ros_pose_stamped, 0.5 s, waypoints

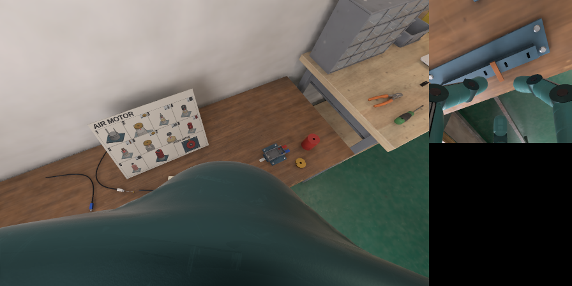R -113 435 54, -8 -2 -100, -36 -93 5, 50, tips 0 -27 152, 24 14 153, -39 23 153. Base. Camera 91 9 840, 44 6 -90, 14 -99 0
pose: {position: {x: -0.1132, y: 0.4347, z: 0.0541}, orientation: {x: 0.982, y: -0.186, z: -0.040, w: 0.017}}
gripper: {position: 0.0499}
thumb: {thumb_x: 0.0000, thumb_y: -0.0270, thumb_z: 0.1523}
index: {index_x: 0.0236, index_y: 0.0136, index_z: 0.1528}
middle: {middle_x: -0.0394, middle_y: 0.0228, middle_z: 0.1526}
base: {forward: 0.0000, left: 0.0000, turn_left: 0.000}

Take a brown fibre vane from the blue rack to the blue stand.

pose: {position: {x: -0.1170, y: 0.4301, z: 0.0461}, orientation: {x: 1.000, y: 0.009, z: -0.002, w: 0.004}}
gripper: {position: 0.0503}
index: {index_x: 0.0230, index_y: 0.0131, index_z: 0.1528}
middle: {middle_x: -0.0397, middle_y: 0.0229, middle_z: 0.1526}
